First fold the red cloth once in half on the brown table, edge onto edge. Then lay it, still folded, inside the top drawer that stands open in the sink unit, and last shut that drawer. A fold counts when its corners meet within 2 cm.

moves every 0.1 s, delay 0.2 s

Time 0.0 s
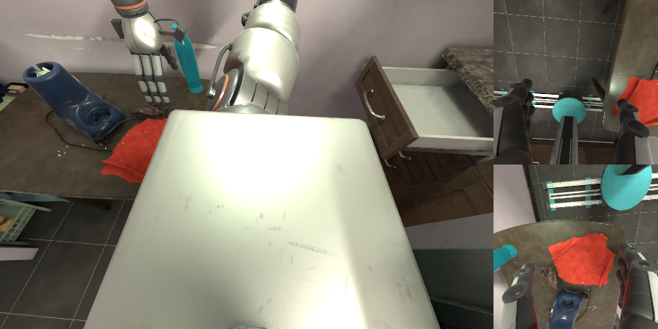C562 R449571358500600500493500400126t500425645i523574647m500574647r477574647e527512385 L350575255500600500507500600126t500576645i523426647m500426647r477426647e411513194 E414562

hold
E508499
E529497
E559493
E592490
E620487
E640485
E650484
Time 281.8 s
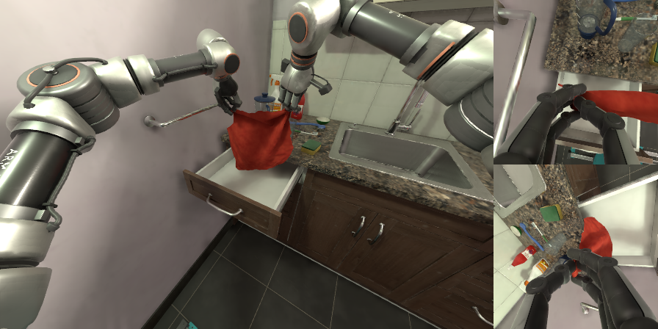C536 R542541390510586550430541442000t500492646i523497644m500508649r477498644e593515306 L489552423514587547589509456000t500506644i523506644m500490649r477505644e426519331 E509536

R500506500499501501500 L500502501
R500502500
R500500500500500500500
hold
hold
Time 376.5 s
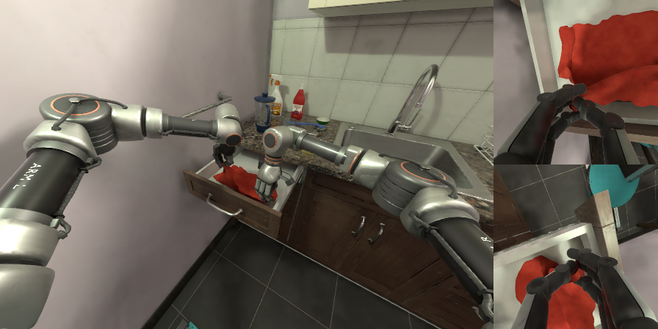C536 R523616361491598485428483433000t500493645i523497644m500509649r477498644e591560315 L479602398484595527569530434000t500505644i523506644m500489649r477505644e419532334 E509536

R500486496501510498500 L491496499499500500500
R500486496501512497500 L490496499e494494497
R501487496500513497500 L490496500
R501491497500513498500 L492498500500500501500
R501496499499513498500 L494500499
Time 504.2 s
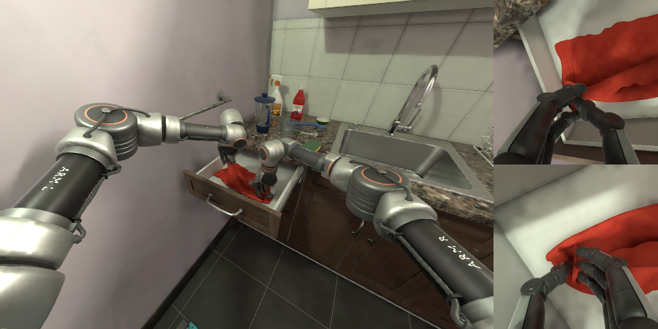C536 R525636384497600503432496574005t500487645i523509647m500510647r477507647e576565317 L482608413485593534551537423000t500505644i523506644m500489649r477505644e428538337 E509536

Rt500505500i500494500m500495500r500495500
Rt500506500i500494500m500494500
Rm500492499
R500500500t500508496i500497498m500493497r500496498
Rt500518491i500492496m500487494r500492496
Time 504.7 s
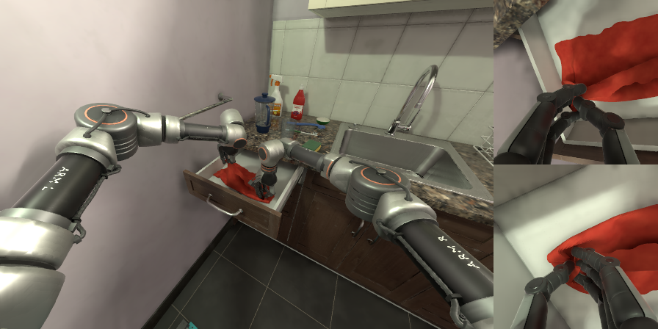C536 R524636384497600503432496574000t500490647i523501647m500508649r477501647e576565317 L482608413485593534551537423000t500505644i523506644m500489649r477505644e428538337 E509536

Rt500527484i500488493m500482491r500488493
Rt500528483i500489494m500480491r500489494
Rt500526484i500493496
Ri500497499
Rt500521487r500499500
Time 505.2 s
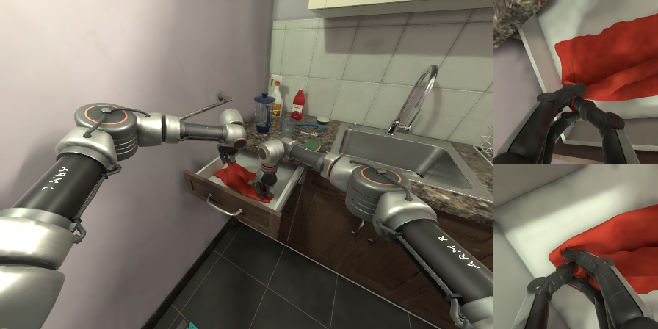C536 R524636384497600503432496574000t500496644i523490641m500511649r477490641e576565317 L482608413485593534551537423000t500505644i523506644m500489649r477505644e428538337 E509536

R500499500
R500496500
R500493500m500475489
R499490499
R499487498t500517489
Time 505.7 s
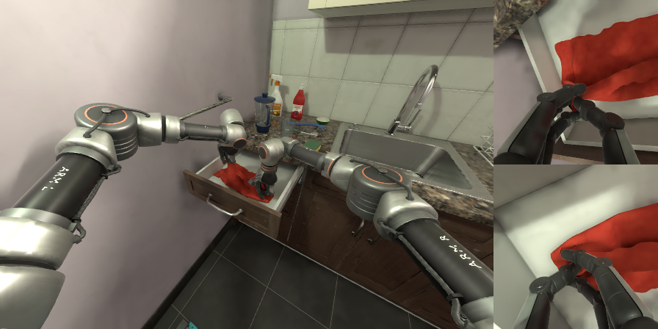C536 R524634384497600503432496574000t500501642i523488640m500514651r477488641e576564317 L482609413485593534551537423000t500505644i523506644m500489649r477505644e428538337 E509536

R499486498
R498487498
R498490498
R499494499
R500497499
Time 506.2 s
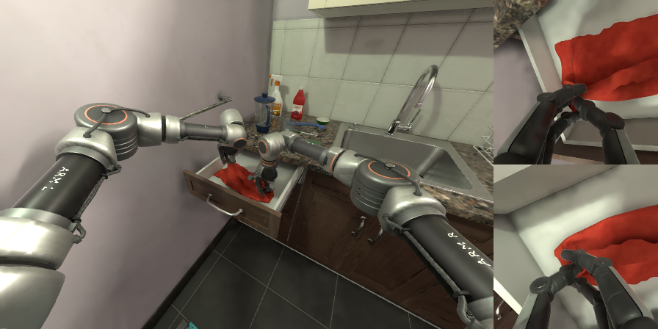C536 R524628383497600503432496574000t500501642i523488640m500514651r477488641e578560317 L482608413485593534551537423000t500505644i523506644m500489649r477505644e428538337 E509536

R500499500
hold
hold
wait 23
R500496496500499500500 L498498496500500501500
R500491492499497499500 L496497493499500501500
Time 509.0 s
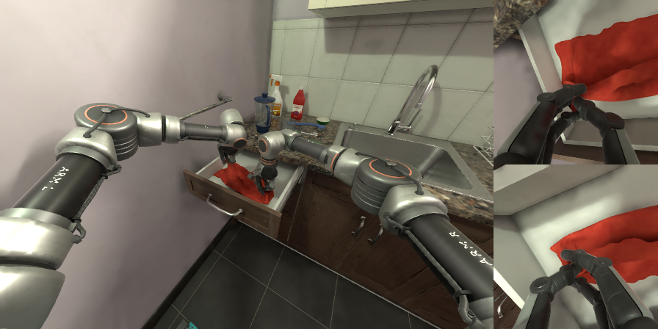C536 R524627383497600503432496574000t500501642i523488640m500514651r477488641e578560317 L482608413485593534551537423000t500505644i523506644m500489649r477505644e428538337 E509536

R500487489499496499500 L494495489499500501500
R499485488499496499500 L493494487499500501500
R499484486499496499500 L492494486499500501500
R499483485499495499500 L492494486498500502500
R499484484499494499500e508486499 L491494485498500502500
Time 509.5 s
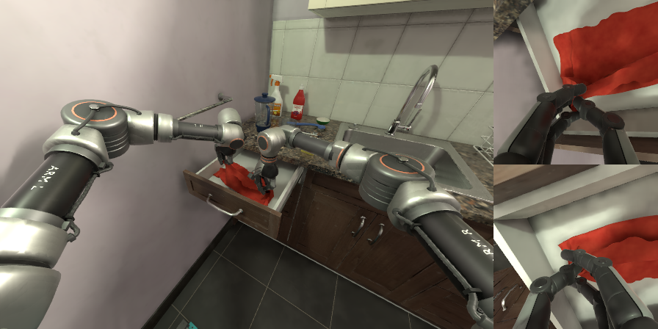C536 R523620377499600502428498569000t500501642i523488640m500514651r477488641e582555317 L479606407483593533550537422000t500505644i523506644m500489649r477505644e423535335 E509536

R498484484498494499500e506480498 L492494484498500502500
R498485483499494500500e507476497 L491495483498500502500e490491495
R497487481499494500500e508478497 L491496483497500502500e491491495
R497488480499494500500e506480497 L491495483497499502500
R497490480499494500500e507482496 L491496482497499502500
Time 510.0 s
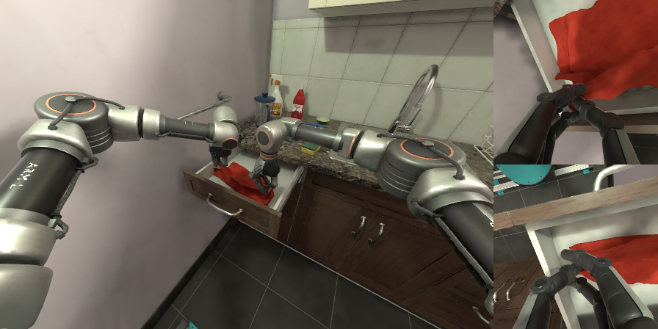C536 R522612367500600501420499560000t500501642i523488640m500514651r477488641e587544316 L474603398480593530549536421000t500505644i523506644m500489649r477505644e417530333 E509536

R497491481499494500500 L491497483497500503500
R497492482499494500500 L491497485497500503500
R497493485499494500500 L493498487
R498494488499496500500 L495498489498500501500
R499497493500498500500
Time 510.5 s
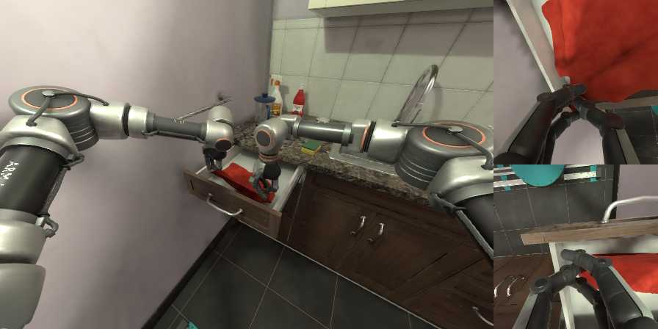C536 R521607357500600500414500551000t500501642i523488640m500514651r477488641e591538314 L469601389476593526548535419000t500505644i523506644m500489649r477505644e411528330 E509536

hold
L500500500
R500500501
hold
hold
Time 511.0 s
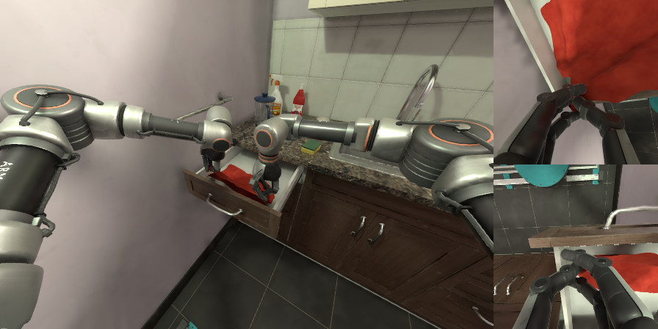C536 R520606356500600500413500549000t500501642i523488640m500514651r477488641e591537314 L468600387475594525548534419000t500505644i523506644m500489649r477505644e411528330 E509536

hold
hold
hold
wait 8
R502497498500499500500 L502499500
R504495497500498500500 L505498499
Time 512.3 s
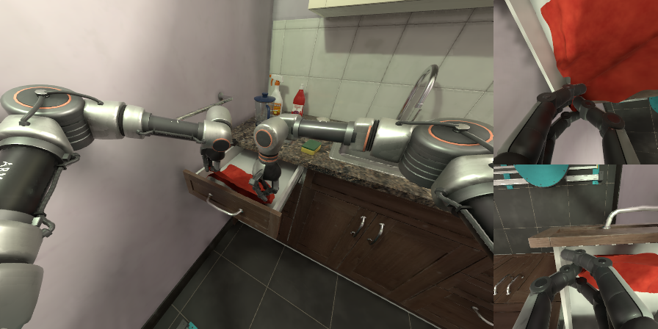C536 R520606356500600500413500549000t500501642i523488640m500514651r477488641e591537314 L468600387475594525548534419000t500505644i523506644m500489649r477505644e411528330 E509536

R506493495500497500500 L508497497500500499500
R508491494500496500500 L509496497
R509489493500495500500 L510496497500500499500
R509489493499495500500 L511495497500500499500
R509489493499495500500 L511495497500500499500
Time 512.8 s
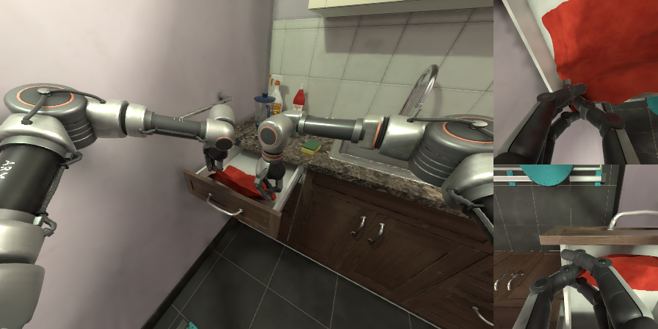C536 R524602353500600501410500543000t500501642i523488640m500514651r477488641e596535312 L473599386477594525548533419000t500505644i523506644m500489649r477505644e413527330 E509536

R508490493500496500500 L510496497500500498500
R507492494500497500500 L508497497
R505494496499497500500 L505498498e504496500
L503499500e502496499
hold
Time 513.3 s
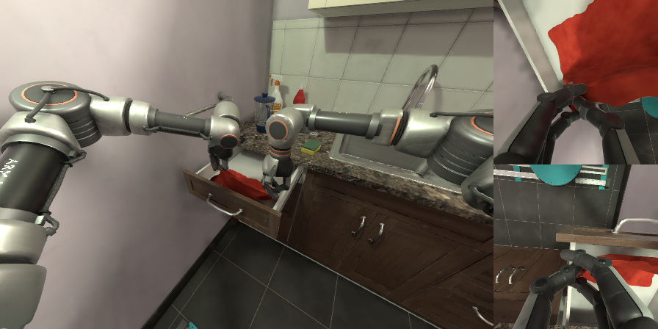C536 R528597350500600500407500537000t500501642i523488640m500514651r477488641e601532310 L477597385479594525549532419000t500505644i523506644m500489649r477505644e415526331 E509536

R500500500
hold
hold
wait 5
R499502504501499500500 L498501502
R498505509501497499500 L496502504500501500500
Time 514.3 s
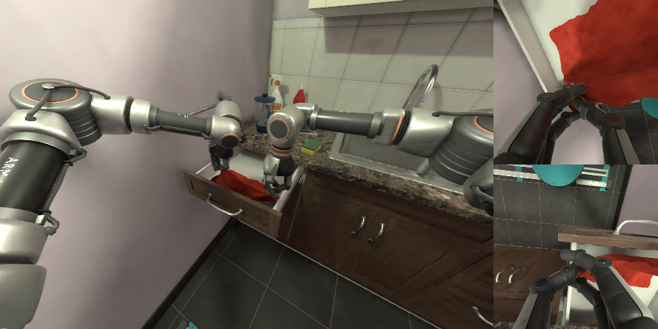C536 R528597350500600499407500536000t500501642i523488640m500514651r477488641e601532310 L478597385479594525549532419000t500505644i523506644m500489649r477505644e416525331 E509536

R497508513501495499500 L495504506500502500500
R497509515501494499500 L494505507500502500500
R497510517501494499500 L493505507501503500500
R497510518501494499500 L493504508501503500500
R497510518502494499500 L493504508501502500500
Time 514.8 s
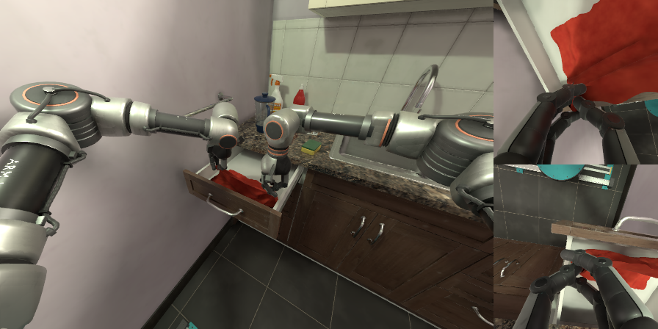C536 R527600356501600501404501529000t500501642i523488640m500514651r477488641e597534311 L475598388479594525547532418000t500505644i523506644m500489649r477505644e415527331 E509536

R498510519502493499500 L494505509501502500500
R499510519501493499500 L496505509501503500500
R501510519501494499500 L498505509500503500500
R502509519502494498500 L499505508500503500500
R503509520502494498500 L500505509501503500500
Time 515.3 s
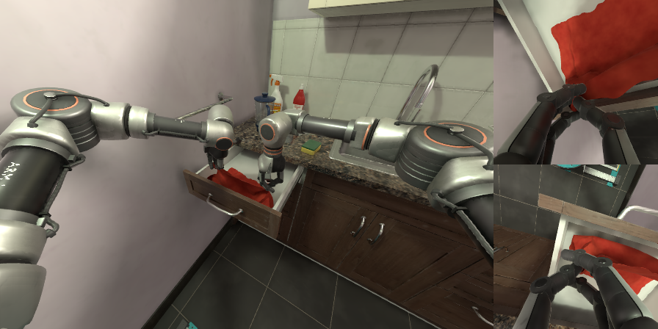C536 R526606367503600503401503516000t500502642i523488640m500514651r477488641e589539314 L472601393481594528542533416000t500505644i523506644m500489649r477505644e413530331 E509536

R503509519501494498500 L500504509501503500500
R504509519501494497500 L500505509501503500500
R505510518501493497500 L501505509501504500500
R505511518501493497500 L502505509501504500500
R504513517502494497500 L503505509501503501500
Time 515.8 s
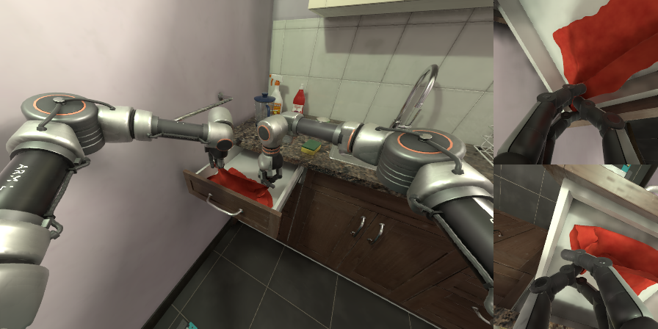C536 R528611377507600504400507506000t500502642i523488640m500514651r477488641e584543316 L472604397482594530537534414000t500504644i523506644m500489649r477505644e413531332 E509536

R505514515502494497500 L503506509501503501500e507501502
R506515514501494497500 L504507508501504500500
R506515514500494497500 L505506508501504500500
R505516513500494497500 L505506509501504501500
R506516512501495498500 L505506509501504501500
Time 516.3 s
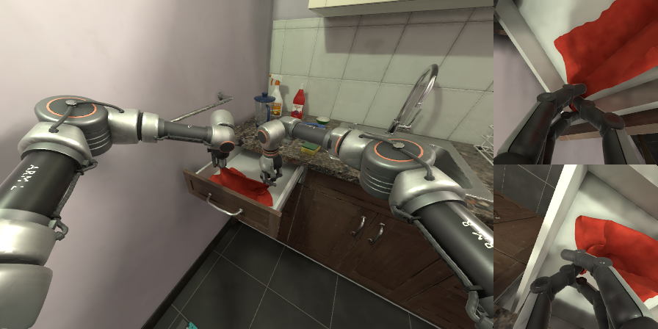C536 R531619386512599507401512492000t500502641i523488640m500514651r477488641e575549318 L474607403483593532530536412000t500504644i523506644m500489649r477505644e417534334 E509536

R505517511500495498500 L506506508500504500500
R505515510500496498500 L506506507500504500500
R503513507500497499500 L505505505501503501500
R503510506500497499500 L503504504501502501500
R502506503 L502502502500502500500
